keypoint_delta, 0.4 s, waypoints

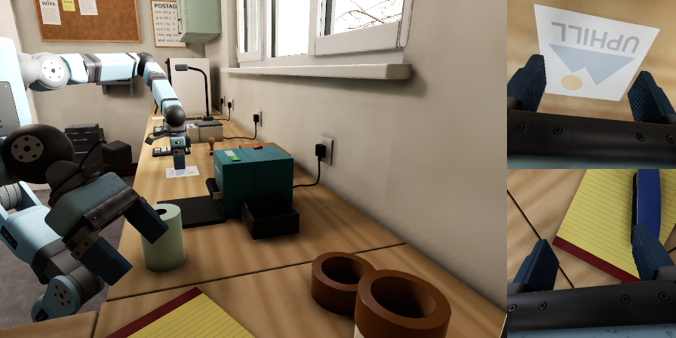R -157 225 356, 68 72 -14, -20 0 -98, 85. L -286 334 1117, 0 100 0, -27 0 96, 94. Camera 1153, 0 31 95, 100 1 0

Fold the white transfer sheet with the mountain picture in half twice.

R500501500 L509526502501500502499501501
